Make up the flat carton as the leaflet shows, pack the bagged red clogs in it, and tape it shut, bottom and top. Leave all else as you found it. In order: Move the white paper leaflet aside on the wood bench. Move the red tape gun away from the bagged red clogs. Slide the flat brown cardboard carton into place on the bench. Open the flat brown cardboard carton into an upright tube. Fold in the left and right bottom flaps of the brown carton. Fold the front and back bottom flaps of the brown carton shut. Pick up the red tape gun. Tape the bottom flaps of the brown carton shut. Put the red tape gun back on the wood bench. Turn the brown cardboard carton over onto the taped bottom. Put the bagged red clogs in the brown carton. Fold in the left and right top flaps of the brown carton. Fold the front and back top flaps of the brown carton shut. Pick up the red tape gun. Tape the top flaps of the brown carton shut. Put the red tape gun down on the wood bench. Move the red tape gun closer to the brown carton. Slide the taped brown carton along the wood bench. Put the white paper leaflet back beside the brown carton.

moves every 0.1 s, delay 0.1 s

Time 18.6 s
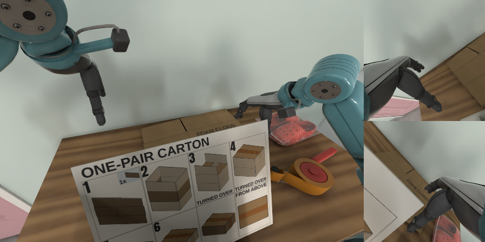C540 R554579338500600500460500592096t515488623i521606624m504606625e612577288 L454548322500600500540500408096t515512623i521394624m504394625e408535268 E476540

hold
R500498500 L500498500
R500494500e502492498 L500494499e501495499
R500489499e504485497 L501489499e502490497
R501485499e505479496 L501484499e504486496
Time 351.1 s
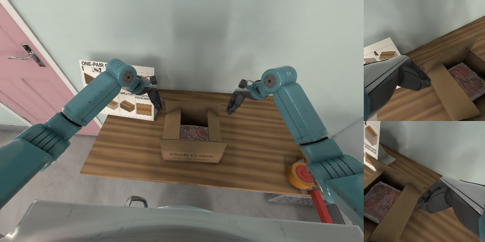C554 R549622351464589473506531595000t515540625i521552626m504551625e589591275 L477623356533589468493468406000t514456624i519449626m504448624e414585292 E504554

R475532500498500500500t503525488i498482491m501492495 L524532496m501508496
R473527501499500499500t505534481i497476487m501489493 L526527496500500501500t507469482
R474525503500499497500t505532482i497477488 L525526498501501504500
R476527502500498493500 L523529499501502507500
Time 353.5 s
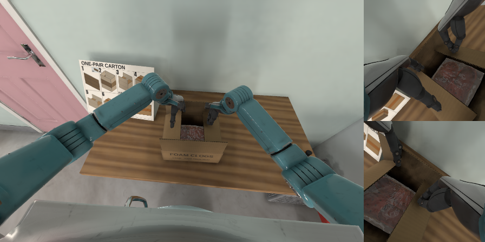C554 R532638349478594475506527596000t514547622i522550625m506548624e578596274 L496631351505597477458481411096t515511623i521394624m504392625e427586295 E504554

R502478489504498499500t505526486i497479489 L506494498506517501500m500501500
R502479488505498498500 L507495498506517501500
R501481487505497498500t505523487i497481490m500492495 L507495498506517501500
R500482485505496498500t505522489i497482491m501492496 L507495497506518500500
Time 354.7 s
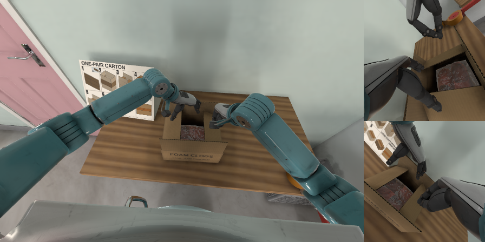C554 R532618328491599494495505600000t514548622i522548625m505549624e589599264 L504625350495600506407498464096t515512623i521394624m504394625e426581299 E504554

R493502477502498496500t505525486 L510502502505518500500
R493502476502498496500t505523487i497482490m500491495 L511504503505518499500
R493502477502497497500t505524487i497482490e502502492 L511510505504517499500
R494503478502498497500t505525486i497482490e503502492 L511518507503516499500
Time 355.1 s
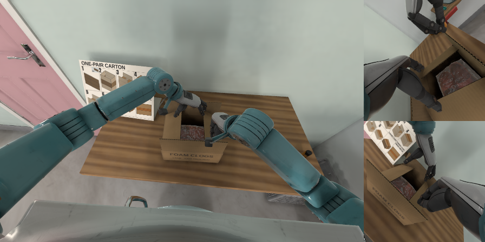C554 R529618318496600498492502600000t514548622i522547624m505549624e589601259 L509626351498599514400500490096t515512623i521394624m504394625e429579301 E504554

R494508481503498497500t506526485i497480489m500490494 L509524508502512499500
R495516485503499498500 L504529508
R495521490503499500500t506526485 L501532507501501500500
R495523494503499500500 L501534506
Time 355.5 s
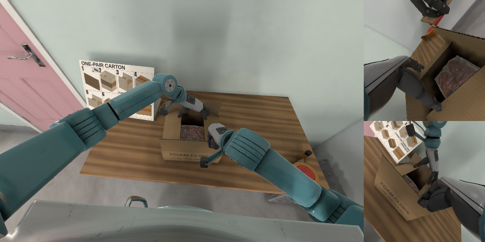C554 R527622310500600502489498599000t513548622i521548624m505549624e590602255 L512636354502599517400501507096t515512623i521394624m504394625e438580301 E504554

R495523497503500500500t506525486 L501534505
R496524498503500501500 L501534505
R497519498502500501500i497481490 L500527504
L500514502
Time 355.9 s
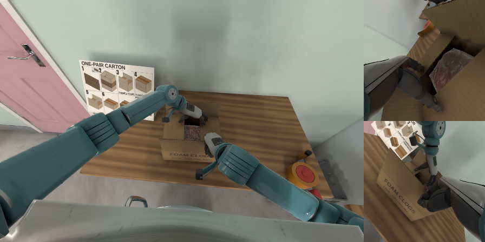C554 R525632309500600506489494599000t513549622i521548624m505549624e591604248 L513649357502599517400501507096t515512623i521394624m504394625e447582299 E504554

R500502500 L499505501
Rt505523487i497483490m500491495 Lt499500500
hold
Rt505522488i497484491
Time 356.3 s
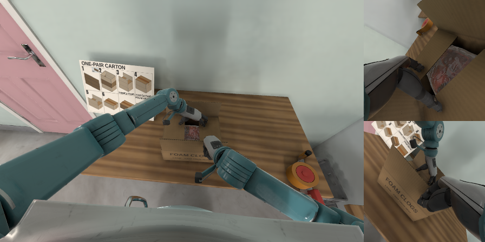C554 R525634309500600507489493599000t513549622i522547624m504549624e591604247 L513653357502598517400501507096t516512623i521394624m504393625e449582299 E504554

Rm503493496
R500500502t506522488i498484492m503492496 Lm499500501
Lt498500500
Rt506526485i497481489m501490494
